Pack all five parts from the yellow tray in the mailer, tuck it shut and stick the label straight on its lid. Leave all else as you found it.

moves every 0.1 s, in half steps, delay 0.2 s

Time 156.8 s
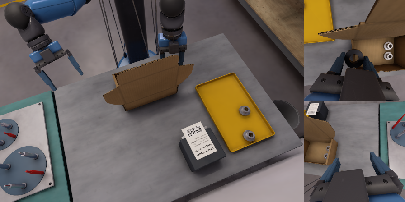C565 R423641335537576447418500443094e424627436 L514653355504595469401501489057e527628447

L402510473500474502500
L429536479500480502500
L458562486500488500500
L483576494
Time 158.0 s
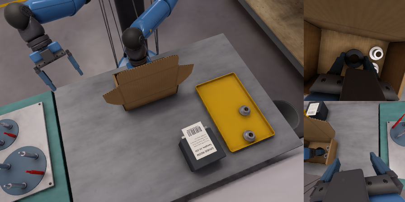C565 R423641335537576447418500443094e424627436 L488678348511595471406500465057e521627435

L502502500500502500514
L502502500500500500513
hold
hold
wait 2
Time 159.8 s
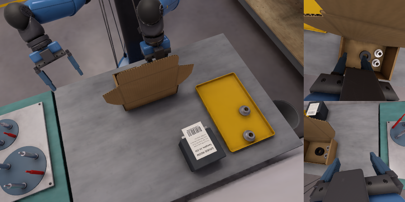C565 R423641335538576447418501443094e424627436 L507654352510595471406500465044e525628439

L607498518
L609502507
L609504490
L604506475
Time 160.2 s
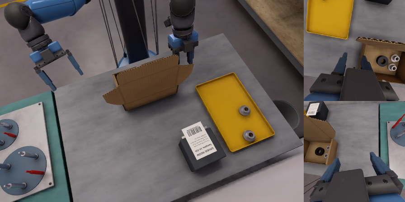C565 R423641335537576447418500443094e424627436 L531653358510595471406500465044e527628448

L598506459
L593504443
L586504431
L580506422
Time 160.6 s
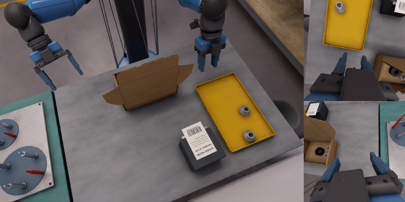C565 R423641335537576447418500443094e424627436 L554654353510595471406500465044e528628442

L577508417
L574508419
L573508423
L571506424
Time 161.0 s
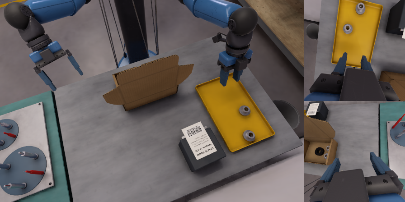C565 R423641335537576447418500443094e424627436 L572656337511595472406500465044e536625424

L560504434498500500500
L542502452
L523500472
L509498490
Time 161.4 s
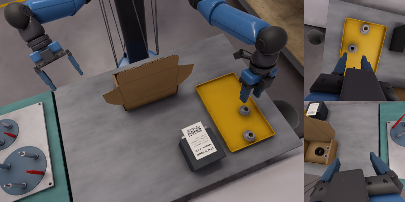C565 R423641335537576447418500443094e424627436 L587658321510595471406500465044e546618408

hold
hold
hold
L500518500
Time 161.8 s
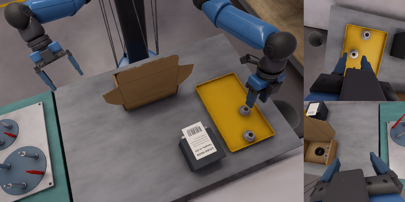C565 R423641335537576447418500443094e424627436 L590658318511595471406500465044e548615405

L498536501
L497550503
L497556503
L500552502
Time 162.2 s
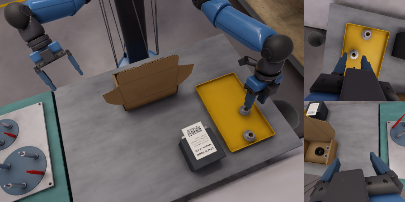C565 R423641335537576447418500443094e424627436 L590662318511595471406500465044e548616406

L500544500
L500534500
L500524502
L500512502
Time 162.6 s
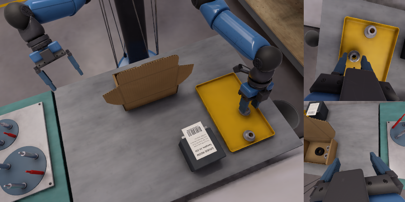C565 R423641335537576447418500443094e424627436 L590673318511595471406500465044e547616406

hold
hold
L500498500500500500460
L500498500500500500460
L500500500500500500460
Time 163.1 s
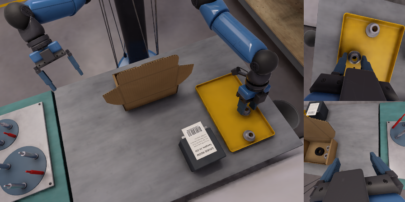C565 R423641335537576447418500443094e424627436 L590676318511595471406500465044e547617407

L500500500500500500460
L500500500500500500472
hold
L500496500
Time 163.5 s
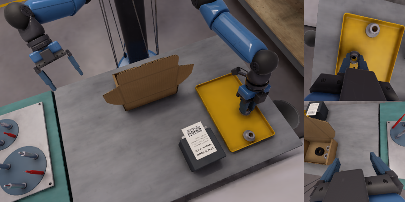C565 R423641335537576447418500443094e424627436 L590676318511595471406500465026e547617407

L500478500
L500458502
L500436502
L500420502
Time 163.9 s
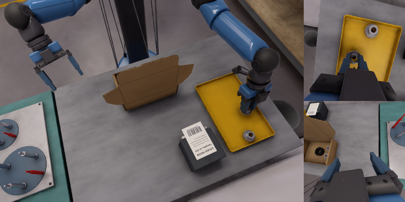C565 R423641335537576447418500443094e424627436 L590673318511595471406500465026e547617407

L500422502
L500436502
L500464500
L500490500
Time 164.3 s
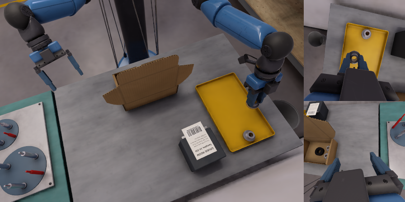C565 R423641335537576447418500443094e424627436 L589657319511595471406500465026e547616406

L500498500
hold
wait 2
L481498522
L459496546
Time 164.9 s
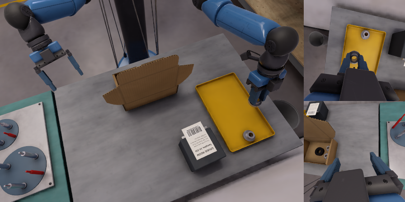C565 R423641335537576447418500443094e424627436 L589654319511595471406500465026e548616405

L438494564
L427492576
L424492581
L426492579
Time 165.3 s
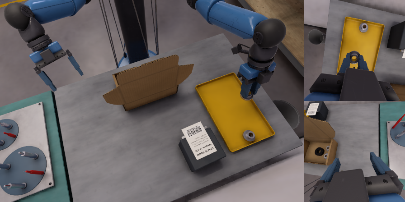C565 R423641335537576447418500443094e424627436 L581654327511595471406500465026e542621414

L425492577
L421492574
L413492566
L403496556
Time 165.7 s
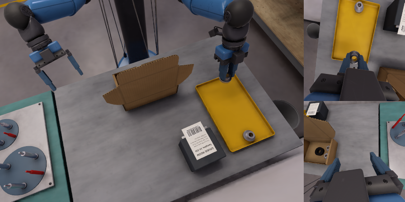C565 R423641335537576447418500443094e424627436 L564651344511595470406500465026e533627431

L395498535
L394498516
L392500498
L390502481
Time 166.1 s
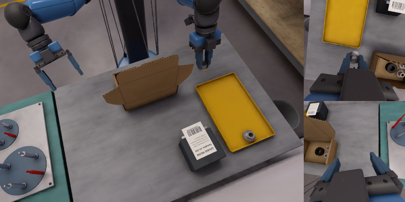C565 R423641335537576447418500443094e424627436 L543650356511595471406500465026e527628445

L391502467
L398508460
L419536467
L445566479
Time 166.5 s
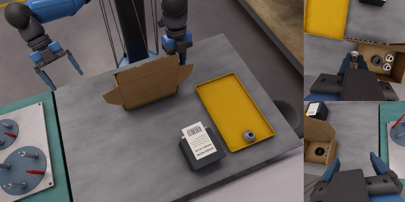C565 R423641335537576447418500443094e424627436 L519650353511595471406501465026e526628442

L473582492
L492586498
L502574500
L504556501
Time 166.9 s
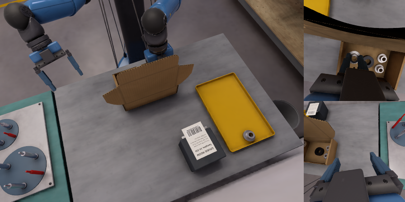C565 R423641335537576447418501443094e424627436 L507663348511595471406500465026e525628438

L502538500
L500522500
L500510500
hold
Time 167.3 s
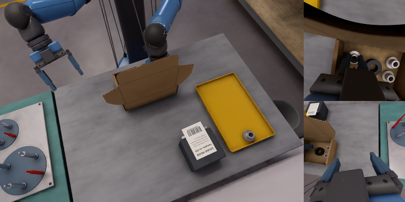C565 R423641335537576447418500443094e424627436 L507676348511595471406500465026e526628441

hold
hold
L500504500502500499514
L500504500500500498512
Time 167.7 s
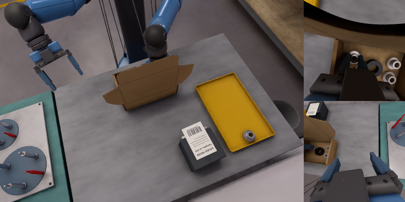C565 R423641335537576447418500443094e424627436 L507677348511595471406500465026e526628441

L500504500500500500500
hold
L500502500
hold
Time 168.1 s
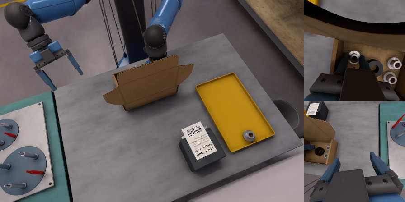C565 R423641335537576447418500443094e424627436 L507677348511595471406500465040e526628441

L500488502
L500466502
L500442500
L502420500
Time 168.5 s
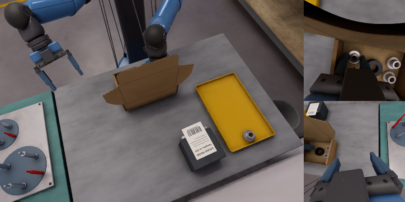C565 R423641335537576447418500443094e424627436 L507675348511595471406500465038e526628441

L517418508500500500506
L543432520
L569454532
L589478543
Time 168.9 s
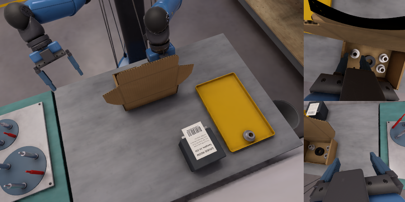C565 R423641335537576447418500443094e424627436 L510659349511595470406500465038e525628439

L600492548
L600494548499500498500
L601496532
L604496503
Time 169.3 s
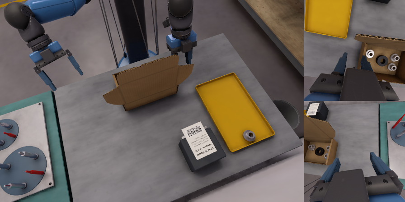C565 R423641335537576447418500442094e424627436 L529654359510595470406499465044e527628449

L598498467499500498500
L582498431
L568498409499498498500
L560500401
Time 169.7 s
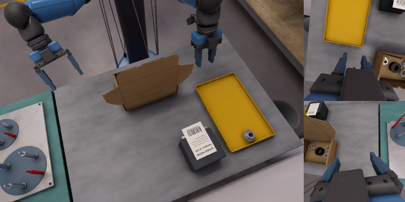C565 R423641335537576447418500443094e424627436 L551653357511594469406500466044e527628449

L555500402497500497500
L551498405
L550502407494500499500
L551504403492500498500
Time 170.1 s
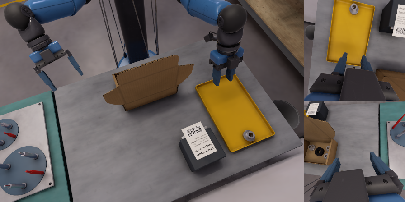C565 R423641335537576447418500443094e424627436 L564653336512594468406500465044e533626428

L554508400493500496500
L554512400493500496500
L554514402493500496500
L551514405492500498500
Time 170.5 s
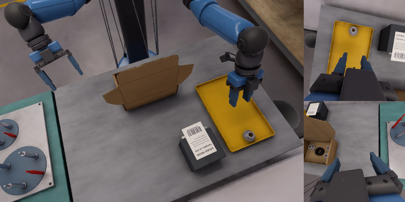C565 R423641335537576447418500443094e424627436 L575655314513592464406500466044e540620411

L541512419492500498500
L528508443
L516502467497500497500
hold
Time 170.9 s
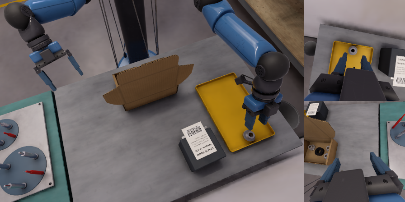C565 R423641335537576447418500443094e424627436 L586658296515591460406500466044e547609395

L500500498498500500500
hold
hold
L500518498
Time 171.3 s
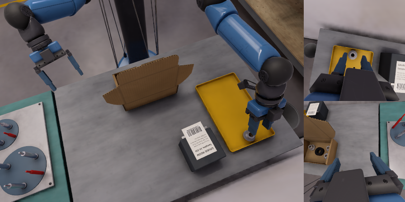C565 R423641335537576447418500443094e424627436 L587658293515590459406500466044e549606391

L503536497
L505548495
L507550496
L505548497
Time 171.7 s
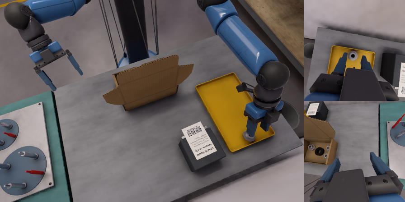C565 R423641335537576447418500443094e424627436 L588663292515590459406500466044e549606391

L500544500
L498534500
L498520500
L500508500
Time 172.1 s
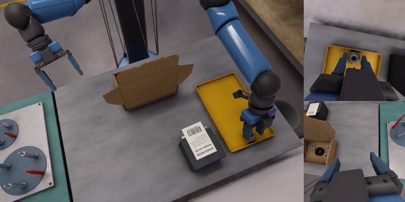C565 R423641335537576447418500443094e424627436 L588674292515590459406500466044e550604389

L500504500500500502500
L500500500
L500498500500500500460
L500500502500500500460
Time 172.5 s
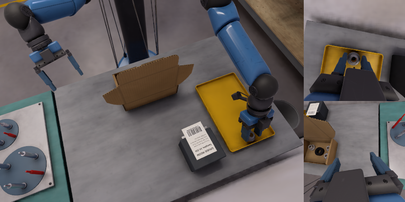C565 R423641335537576447418500443094e424627436 L588676291515590459406500466044e551603387

L500500500500500500460
hold
L500498500500500500469
hold
L500496500
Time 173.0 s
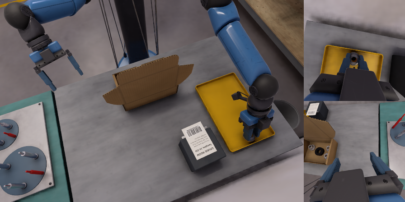C565 R423641335537576447418500443094e424627436 L588676291515590459406500466026e551602387

L500480500
L500460500
L500436502
L500420502
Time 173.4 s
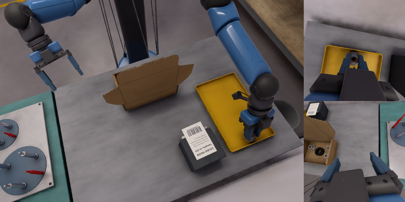C565 R423641335537576447418500443094e424627436 L588674291515590459406500466026e550603388

L500424502
L500436500
L500462500
hold
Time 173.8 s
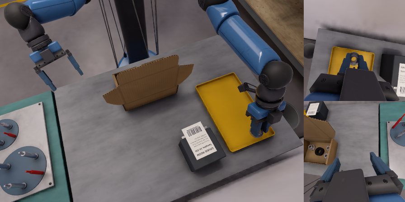C565 R423641335537576447418500443094e424627436 L588659292515590459406500466026e550605390

hold
hold
L488496526
L471496553
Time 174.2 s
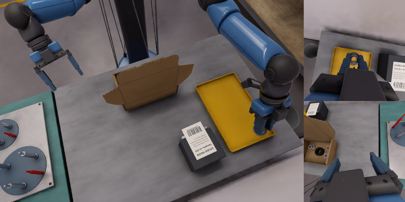C565 R423641335537576447418500443094e424627436 L588654292515590459406500466026e550605390

L458494576
L450492591
L447494597
L447496597
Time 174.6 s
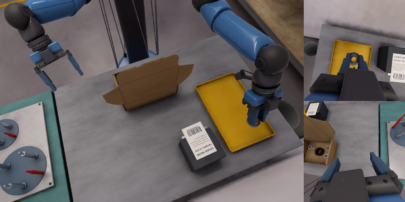C565 R423641335537576447418500443094e424627436 L583653302515590459406500465026e545613400

L447496595
L448496593
L447496597
L445494598
